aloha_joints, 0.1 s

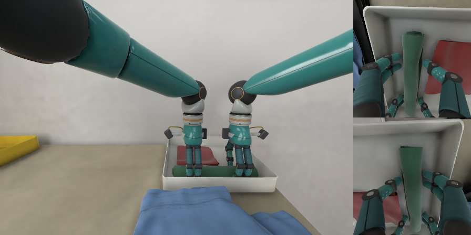R joints 94 45 -97 72 102 -68 -137, 545 -183 29, -7 1 -100, -100 0 7, 45, tips 0 -32 146, 12 31 147, -12 30 147. L joints 100 9 -99 39 110 -73 -133, 543 -46 30, -7 0 -100, 100 -1 -7, 44, tips 0 31 146, 12 -30 147, -12 -30 147. Torso joints 466. Base. Head 0 14. Camera 201 0 285, 97 0 -25, 0 -100 0
[1.747, 0.151, -1.730, 0.688, 1.922, -1.272, -2.316, 0.35, 0.000, 0.031, 0.146, 0.012, -0.030, 0.147, -0.012, -0.030, 0.147, 1.638, 0.791, -1.700, 1.253, 1.785, -1.180, -2.397, 0.36, 0.000, -0.032, 0.146, 0.012, 0.031, 0.147, -0.012, 0.030, 0.147, 0.466, 0.000, 0.000, 0.000, 0.002, 0.250]

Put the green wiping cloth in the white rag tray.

[1.753, 0.158, -1.727, 0.699, 1.922, -1.276, -2.311, 0.35, 0.000, 0.031, 0.146, 0.012, -0.030, 0.147, -0.012, -0.030, 0.147, 1.642, 0.797, -1.698, 1.258, 1.786, -1.185, -2.395, 0.36, 0.000, -0.032, 0.146, 0.012, 0.031, 0.147, -0.012, 0.030, 0.147, 0.466, 0.000, 0.000, 0.000, 0.002, 0.250]
